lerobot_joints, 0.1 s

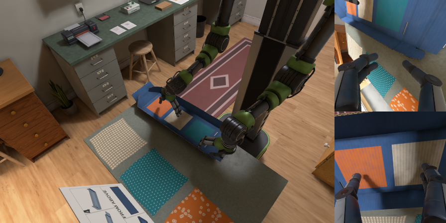R joints -4 6 78 -40 -85 -87, 500 -261 44, 0 0 -100, -8 100 0, 126, tips 0 -75 145, 12 74 146, -12 74 146. L joints -6 17 73 -2 -90 -67, 589 92 99, 18 -59 -79, -23 75 -62, 52, tips 0 35 145, 12 -34 147, -12 -34 147. Torso joints 788. Base. Camera 1009 341 950, -41 -50 -77, -72 69 -7
{"right_j1.pos": -4.2, "right_j2.pos": 6.1, "right_j3.pos": 78.1, "right_j4.pos": -40.0, "right_j5.pos": -85.4, "right_j6.pos": -86.6, "right_grip.pos": 100, "right_thumb_x.pos": 0.0, "right_thumb_y.pos": -75.1, "right_thumb_z.pos": 145.2, "right_index_x.pos": 11.5, "right_index_y.pos": 74.2, "right_index_z.pos": 146.5, "right_middle_x.pos": -11.5, "right_middle_y.pos": 74.2, "right_middle_z.pos": 146.5, "left_j1.pos": -5.9, "left_j2.pos": 16.6, "left_j3.pos": 72.8, "left_j4.pos": -1.8, "left_j5.pos": -89.8, "left_j6.pos": -67.4, "left_grip.pos": 42, "left_thumb_x.pos": 0.0, "left_thumb_y.pos": 35.3, "left_thumb_z.pos": 145.3, "left_index_x.pos": 11.5, "left_index_y.pos": -34.3, "left_index_z.pos": 146.6, "left_middle_x.pos": -11.5, "left_middle_y.pos": -34.3, "left_middle_z.pos": 146.9, "t1.pos": 788.1, "forward.pos": 0.0, "left.pos": 0.0, "turn_left.pos": 0.0}

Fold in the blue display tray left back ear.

{"right_j1.pos": -4.1, "right_j2.pos": 6.3, "right_j3.pos": 77.2, "right_j4.pos": -40.1, "right_j5.pos": -84.8, "right_j6.pos": -86.2, "right_grip.pos": 100, "right_thumb_x.pos": 0.0, "right_thumb_y.pos": -75.4, "right_thumb_z.pos": 145.1, "right_index_x.pos": 11.5, "right_index_y.pos": 73.7, "right_index_z.pos": 146.4, "right_middle_x.pos": -11.5, "right_middle_y.pos": 73.7, "right_middle_z.pos": 146.4, "left_j1.pos": -5.9, "left_j2.pos": 16.5, "left_j3.pos": 72.8, "left_j4.pos": -1.8, "left_j5.pos": -89.8, "left_j6.pos": -67.4, "left_grip.pos": 42, "left_thumb_x.pos": 0.0, "left_thumb_y.pos": 35.0, "left_thumb_z.pos": 145.6, "left_index_x.pos": 11.5, "left_index_y.pos": -34.6, "left_index_z.pos": 146.6, "left_middle_x.pos": -11.5, "left_middle_y.pos": -34.7, "left_middle_z.pos": 146.9, "t1.pos": 788.0, "forward.pos": -0.2, "left.pos": 0.1, "turn_left.pos": 0.0}
